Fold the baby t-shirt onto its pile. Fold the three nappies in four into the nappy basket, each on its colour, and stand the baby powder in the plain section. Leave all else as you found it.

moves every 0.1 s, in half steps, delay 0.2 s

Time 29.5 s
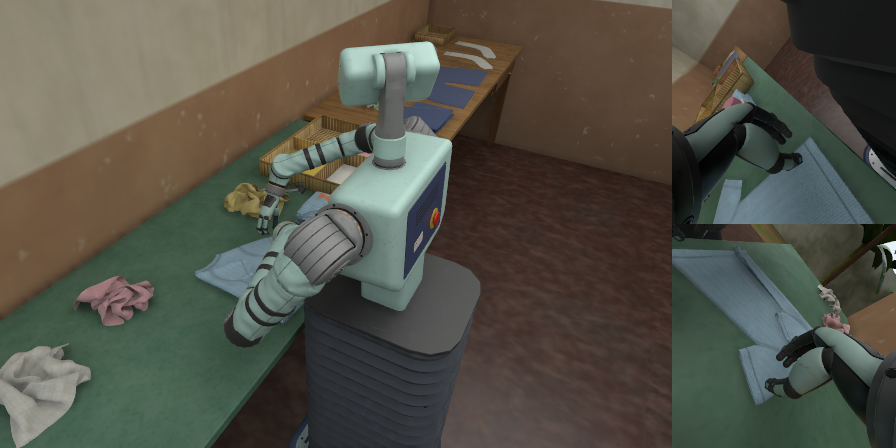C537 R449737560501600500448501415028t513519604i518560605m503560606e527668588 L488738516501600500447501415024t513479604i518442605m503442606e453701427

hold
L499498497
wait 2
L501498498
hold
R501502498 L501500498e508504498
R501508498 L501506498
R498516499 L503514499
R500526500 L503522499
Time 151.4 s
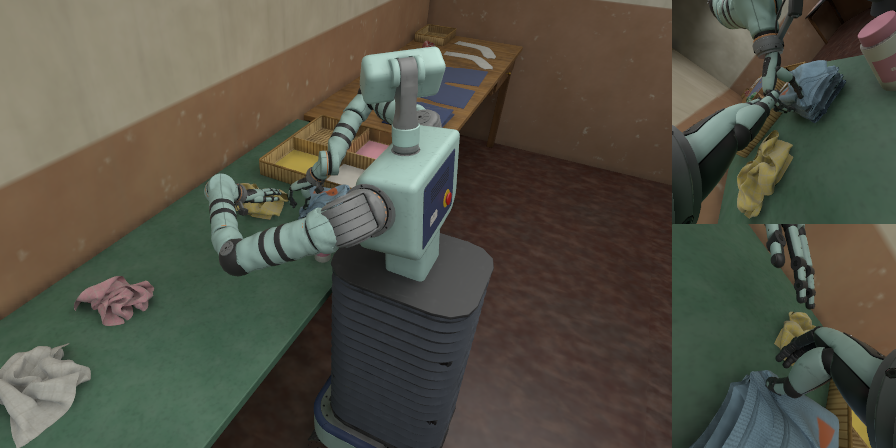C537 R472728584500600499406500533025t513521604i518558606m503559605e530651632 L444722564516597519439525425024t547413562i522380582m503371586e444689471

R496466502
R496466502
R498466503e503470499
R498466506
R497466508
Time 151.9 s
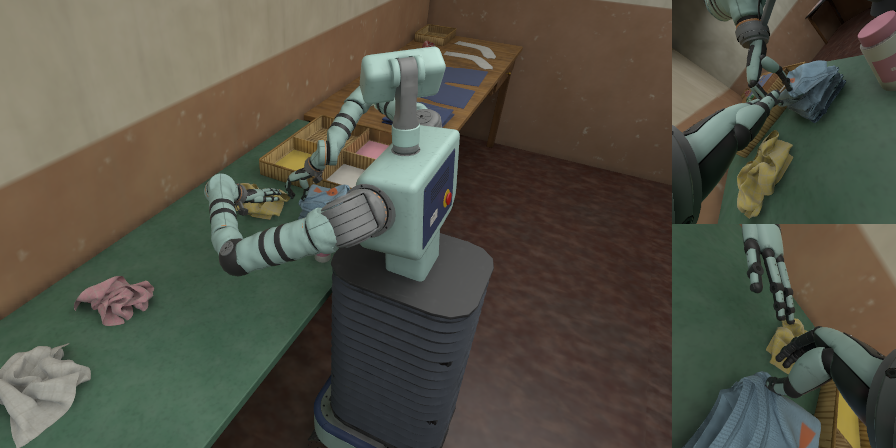C537 R470720585500600499406500534025t513521604i518558606m503559605e531645633 L444722564516597519439525425024t547413562i522380582m503371586e444689471

R497466508
R497472508
R497482505
R499490502
hold
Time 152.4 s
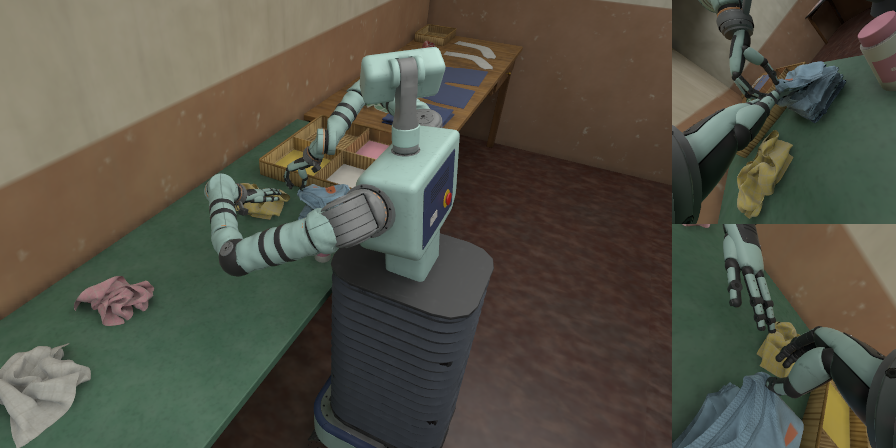C537 R469712587500600499406500534025t513521604i518558606m503559605e534638633 L444722564516597519439525425024t547413562i522380582m503371586e444690471

hold
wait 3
R502504497
R503512495
R506520495
R507524493
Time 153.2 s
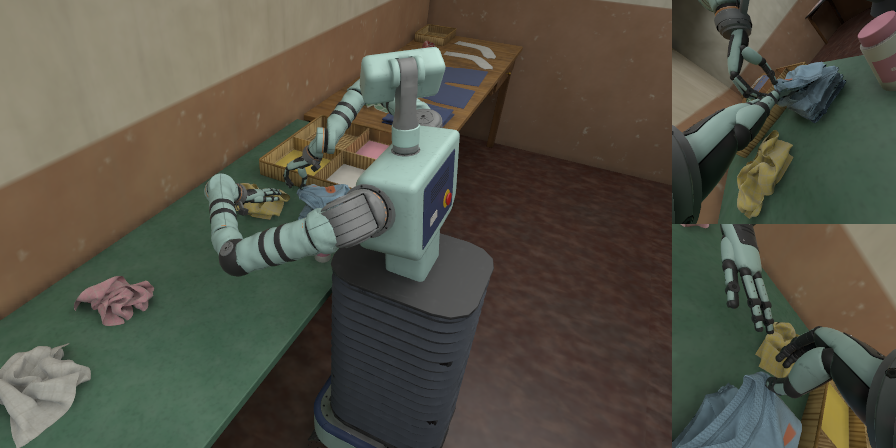C537 R469712587500600499406500534025t513521604i518558606m503559605e534638633 L444722564516597519439525425024t547413562i522380582m503371586e444690471

R506526492
R506528492
R506528492
R507528493
R507528493
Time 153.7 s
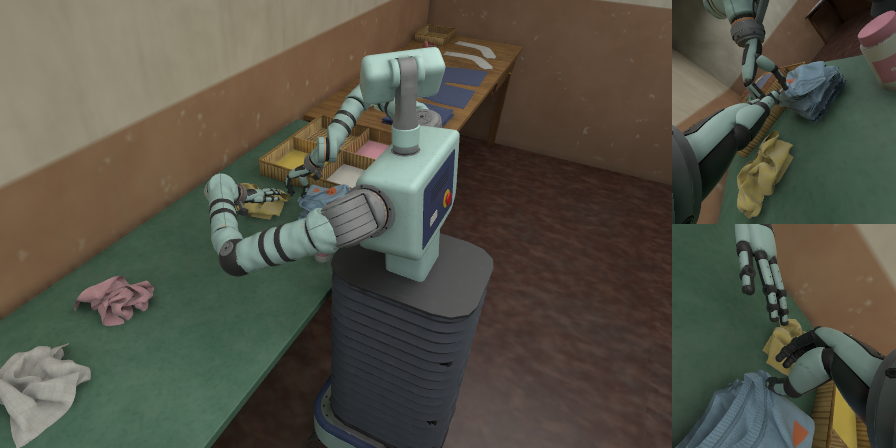C537 R470720586500600499406500534025t513521604i518558606m503559605e532644633 L444722564516597519439525425024t547413562i522380582m503371586e444690471

R506528495
R505528493
R506524495e491516496
R505518496
R503512495
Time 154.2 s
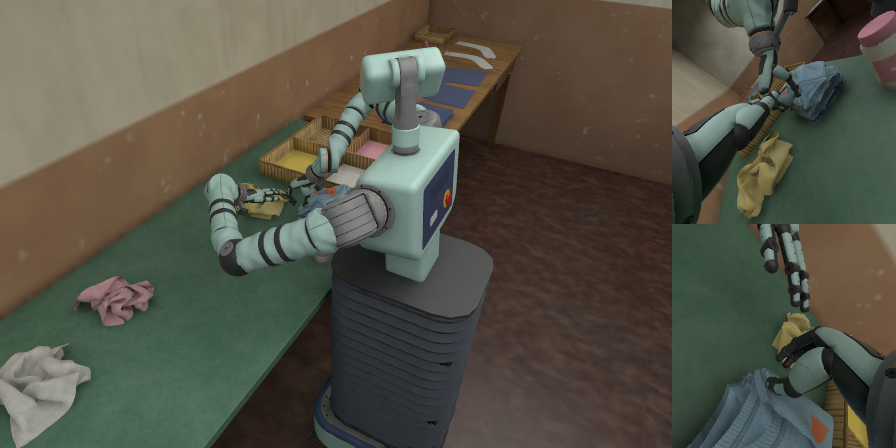C537 R472728585500600499406500534025t513521604i518558606m503559605e530651633 L444722564516597519439525425024t547413562i522380582m503371586e444690471

hold
hold
hold
R497498501t500494500i500506499m500506500
R493498503t500488500i500512499m500511500
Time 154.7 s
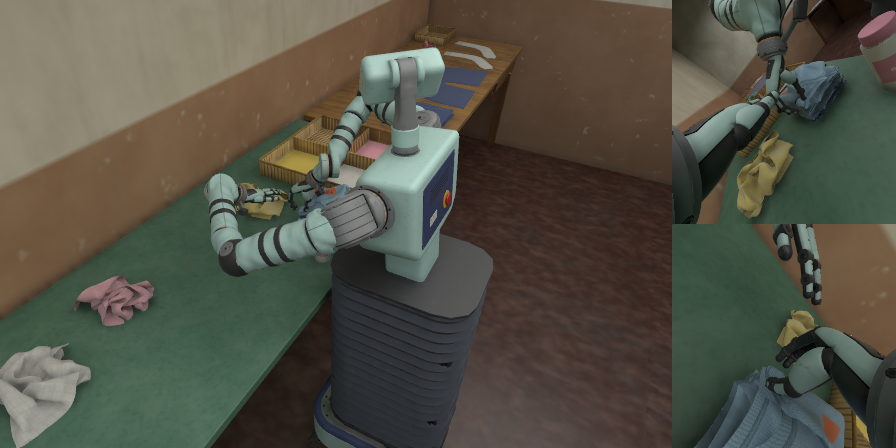C537 R472732584500600499406500534025t513521604i518558606m503559605e529653632 L444722564516597519439525425024t547413562i522380582m503371586e443690471

R493498500t500484501i500515500m500515501
R493498500t500488500m500511500
R493498503
R493496503
R494496501
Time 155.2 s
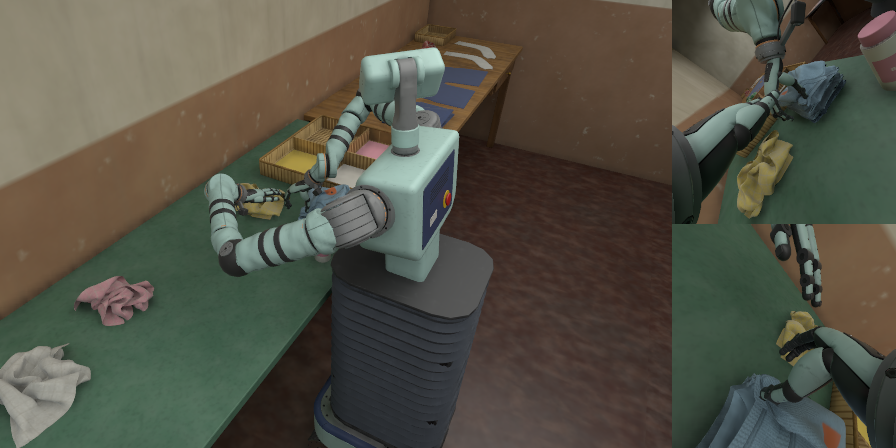C537 R470732585500600499406500534054t512506605i518573606m503573605e529653632 L444722564516597519439525425024t547413562i522380582m503371586e443690471

R494496501
hold
hold
R501498498
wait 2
R501490498
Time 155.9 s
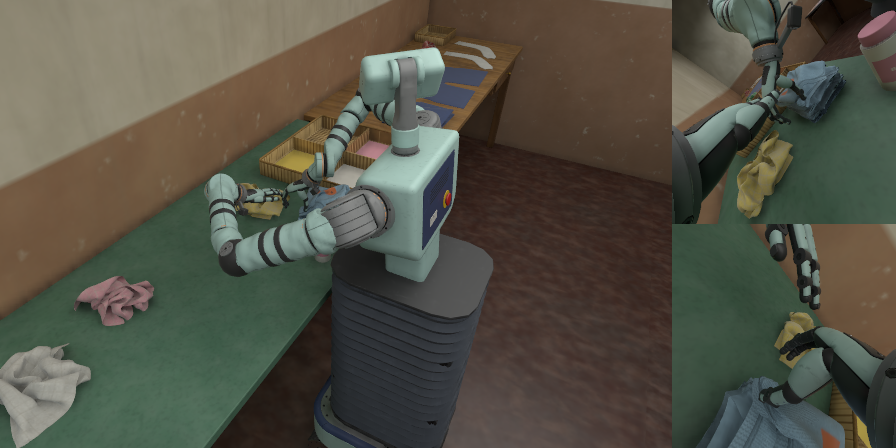C537 R468732585500600499406500534056t512505604i518574606m503574605e528653632 L444722564516597519439525425024t547413562i522380582m503371586e443690471

R503484499
R503478499
R503474499
R501472498
R501472498
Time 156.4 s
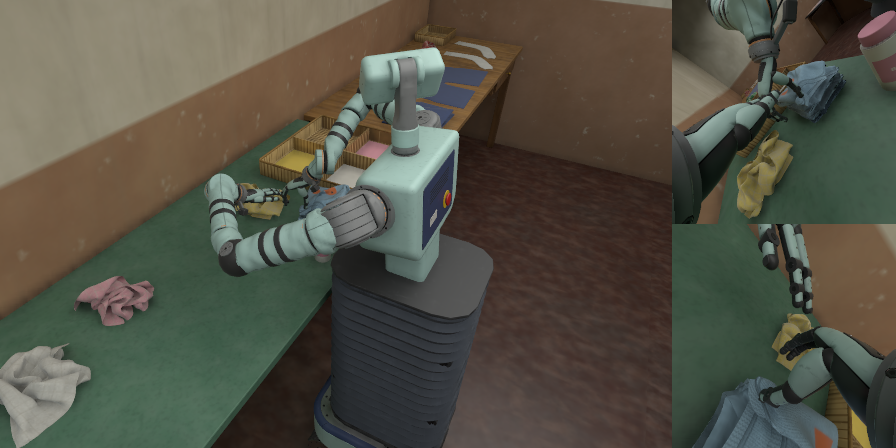C537 R469729586500600499406500534056t513505604i518574606m503574605e529651632 L444722564516597519439525425024t547413562i522380582m503371586e443690471

R503478499499500497500
R502484501
R501490498
hold
R501496498
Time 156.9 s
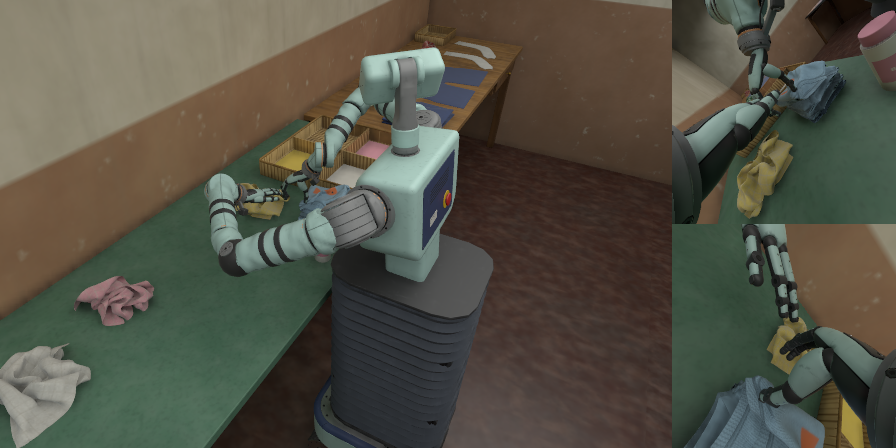C537 R469723586501600499406501533056t513505604i518574606m503574605e530647632 L444722564516597519439525425024t547413562i522380582m503371586e443690471

hold
R501498498
R502502497499496497500
R502506494499494494500
R502512494498490492500
R501516496498488489500
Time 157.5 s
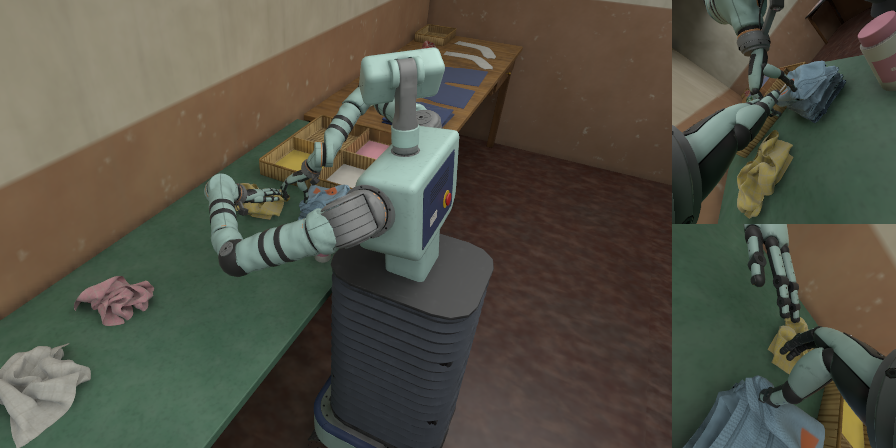C537 R469724585503600499405503532056t513505604i518574606m503574605e530646632 L444722564516597519439525425024t547413562i522380582m503371586e443690471

R502516494496486488500e490496493
R502516494496486488500
R502516494496486488500
R500518493497486486500 L502498497
R500516493499486487500
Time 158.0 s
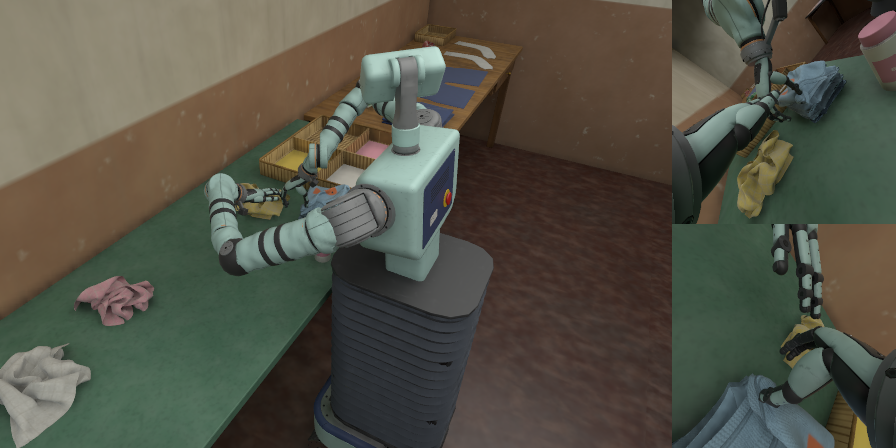C537 R469729584514599497403514520056t513505604i518574606m503574605e528646631 L444722564516597519439525425024t547413562i522380582m503371586e444689471

R502516494498488489500
R503512495497490491500
R502506497497494493500
R502502497499496497500
hold
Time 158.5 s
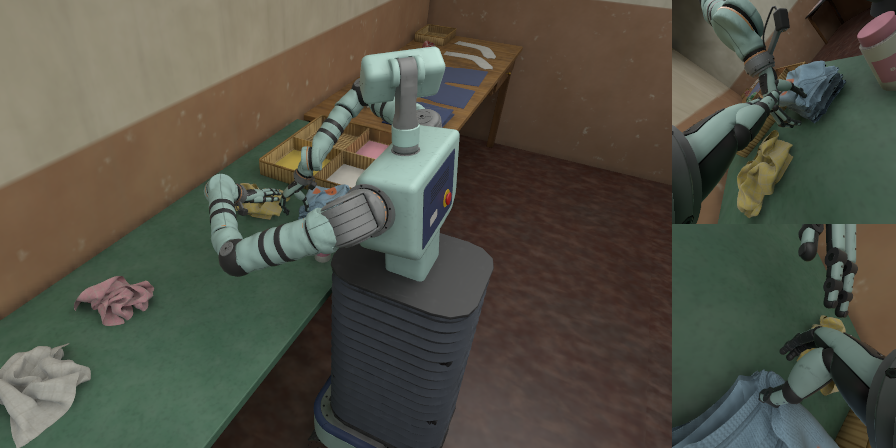C537 R469734583525597497404525508056t513505604i518574606m503574605e525647629 L444722564516597519439525425024t547413562i522380582m503371586e444689471

hold
hold
L512498486499496502500
L525498474497494505500
L535500463494490505500
L542502461492488504500
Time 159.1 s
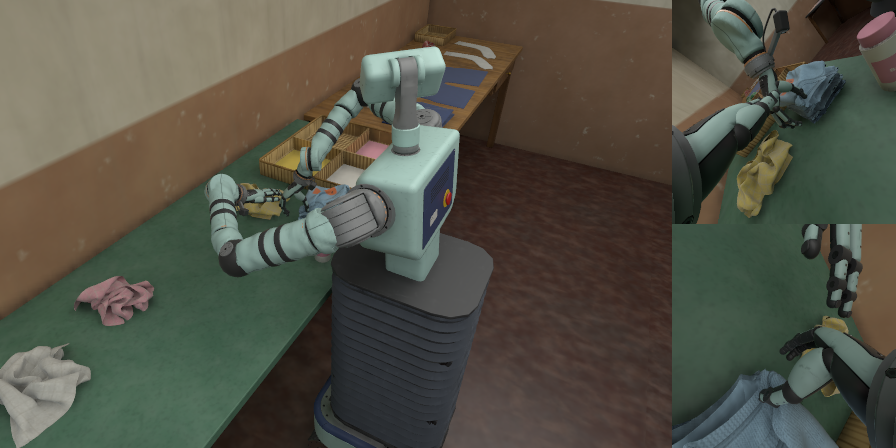C537 R470734583526597497404526507056t513505604i518574606m503574605e524647629 L445722563515597519440524424024t547413562i522380582m503371586e444690469

L546500464492488504500
L548498469492486504500
L547500477492486504500
L547502484491488506500
L550504491491488503500
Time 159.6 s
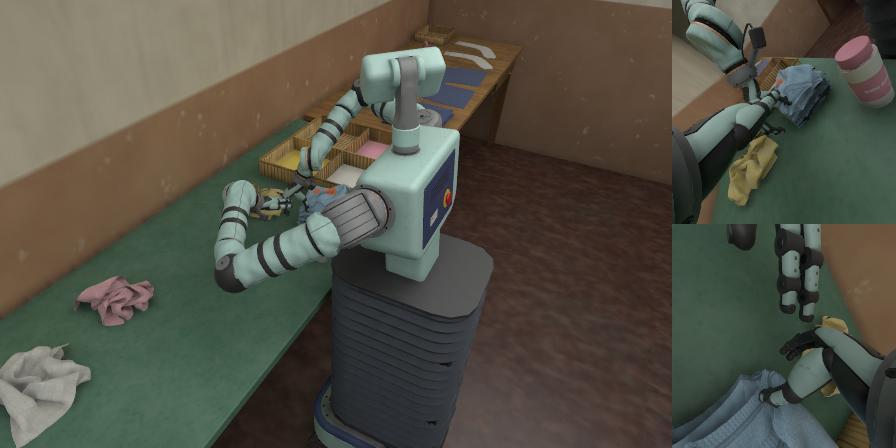C537 R470734583526597497404526507056t513505604i518574606m503574605e524647629 L456723554508599514448516416024t547413562i522380582m503371586e443690457

L554502498491488503500
L556504510492490504500
L560504519493490503500
L556504524493490503500
L550506527493490503500
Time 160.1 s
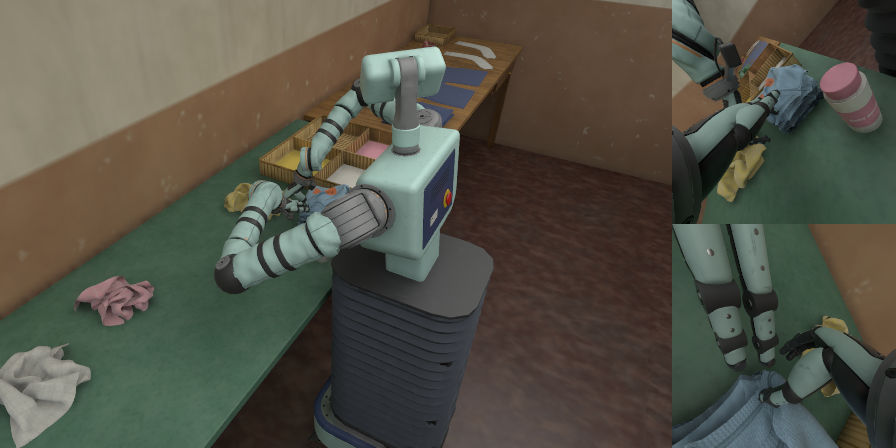C537 R470734583526597497404526507056t513505604i518574606m503574605e524647629 L469725553502600506458506409024t547413562i522380582m503371586e444691458

L536510529495492504500
L525512531496496502500
L520520535
L518526537
L515524532
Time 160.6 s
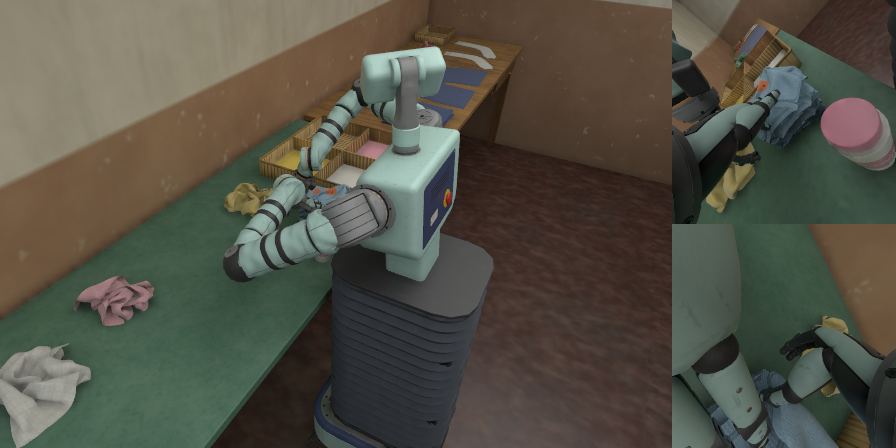C537 R470734583526597497404526507056t513505604i518574606m503574605e524647629 L480728561499600500466500406024t547413562i522380582m503371586e446693471

L510516521
L505506511
hold
hold
hold
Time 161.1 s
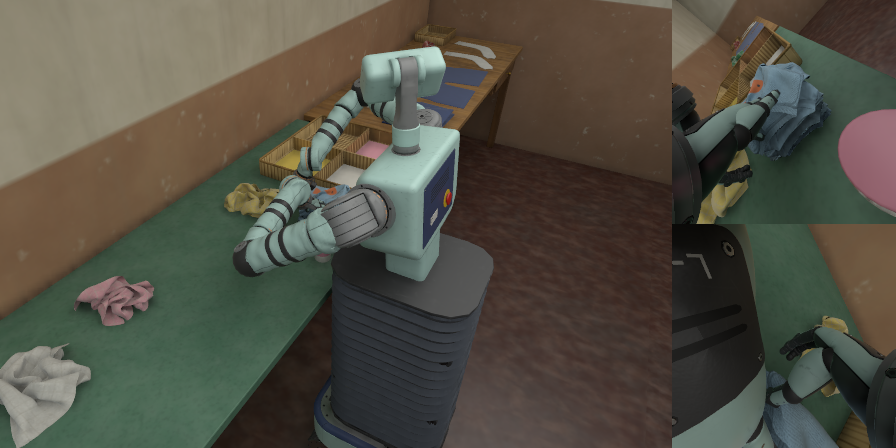C537 R470734583526597497404526507056t513505604i518574606m503574605e524647629 L483734568500600500465500406024t547413562i522380582m503371586e450696478

L501500498
L501504498
L501506498
L501506498
L501506498
L501506498
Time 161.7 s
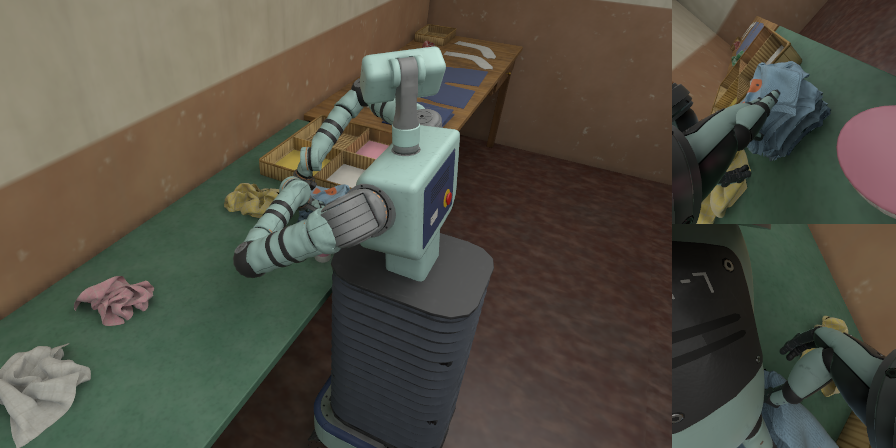C537 R470734583526597497404526507056t513505604i518574606m503574605e524647629 L483735568499600500465500406025t547413562i522380582m503371586e450697478

L501506498
L501508498m501501501
L501508498
L501508498
L501508498m501503503
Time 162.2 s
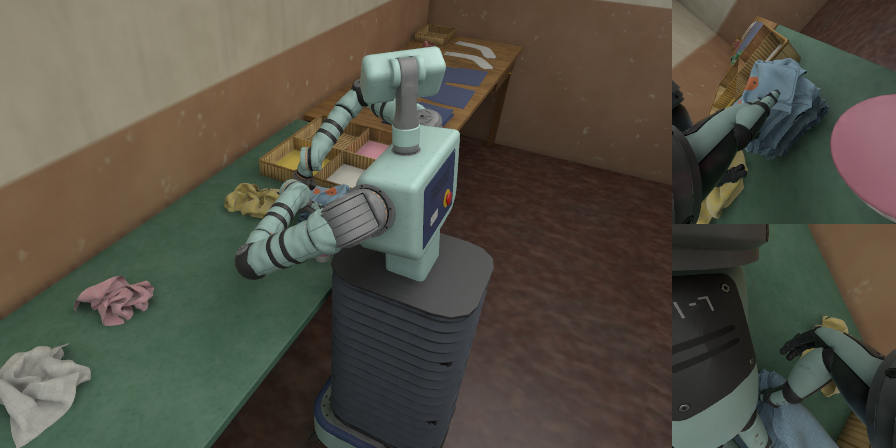C537 R470734583526597497404526507056t513505604i518574606m503574605e524647629 L483737569500600501465500406025t547413562i522380582m503370584e451698477

L501496498m501504504
Lm501504506
Lm501504506
hold
hold
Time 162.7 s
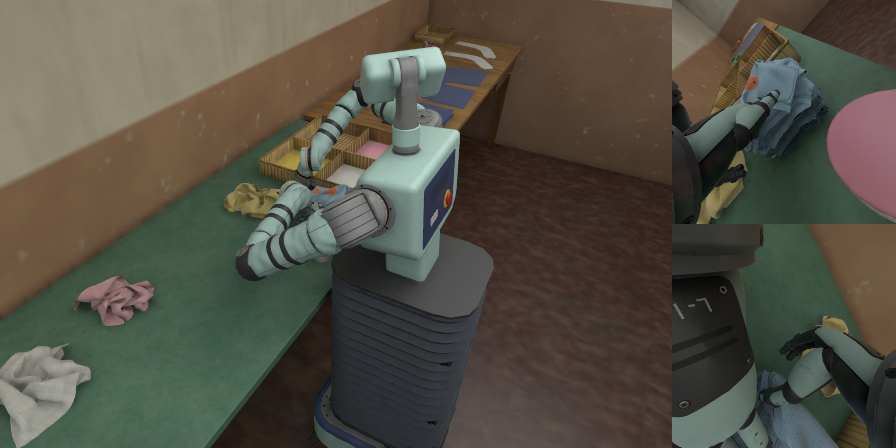C537 R470734583526597497404526507056t513505604i518574606m503574605e524647629 L483738569500600501465501406025t547413562i522380581m504370584e451699477

Lm500502503
hold
Lm500502502
L501502498
L502504497m501502501
Lm501502501
Lm501502501
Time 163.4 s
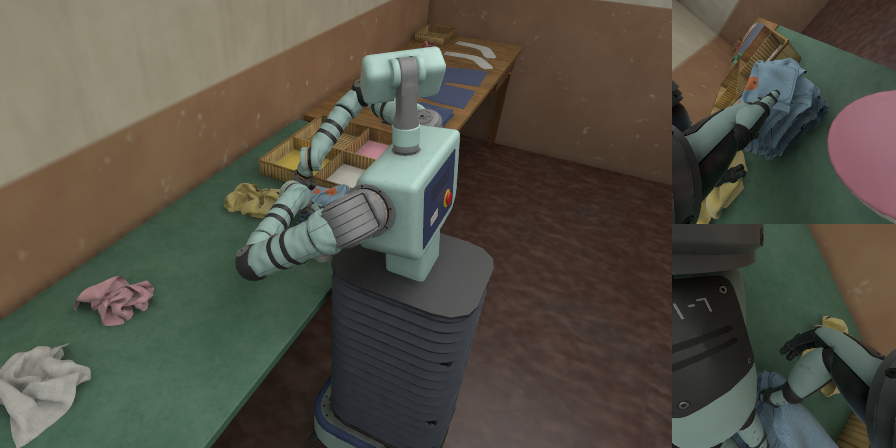C537 R470734583526597497404526507056t513505604i518574606m503574605e524647629 L483738569500600502465502406025t547413562i522380581m503371586e451699477

L501504498m501502500
hold
Lm501501499
Lm501504502
Lm501503503
R501494498 Lm501505505
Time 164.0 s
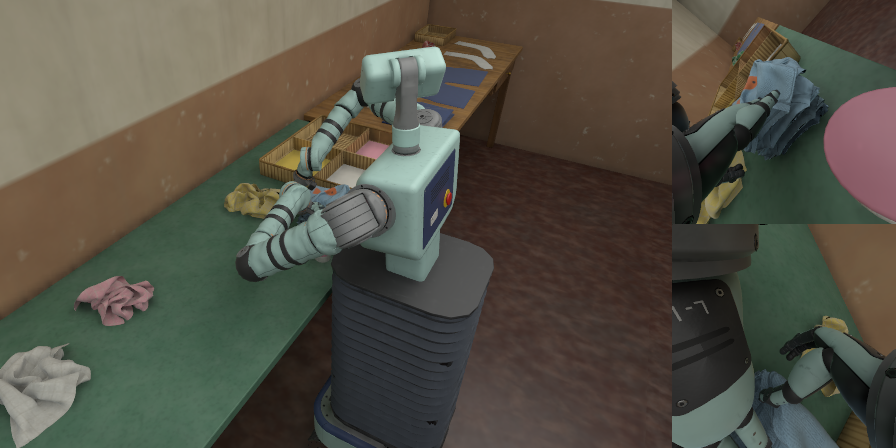C537 R470734583526597497404526507056t513505604i518574606m503574605e524647629 L483738568500600502465501406025t547413562i522380581m503369582e452699477

R498490499 Lm501502502
R498488499 Lm501502503
R498488499 Lm501502504
R498486499 Li501500500
R497486501 Lm501505507
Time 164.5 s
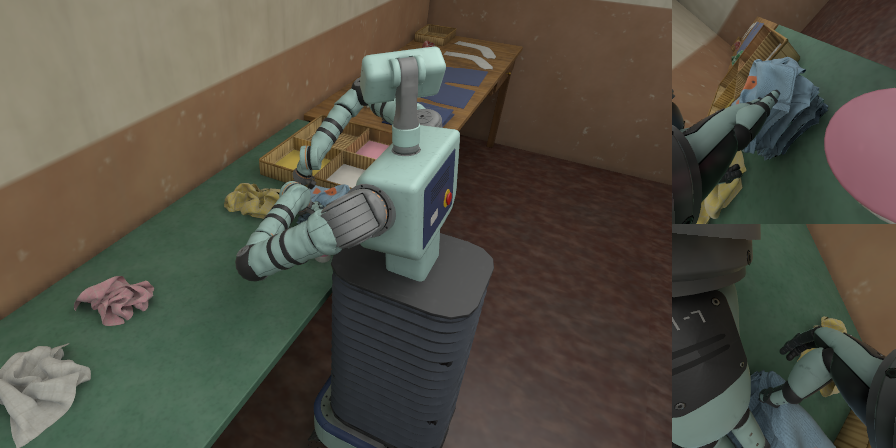C537 R469733583526597497404526507056t513505604i518574606m503574605e524646629 L483738568500600501465501406025t547413562i522380581m504370581e452699477

R497486501 Lm501507509
R497486501 Lm501507509
R497486501 Lm501508509
R497486501
R498488499
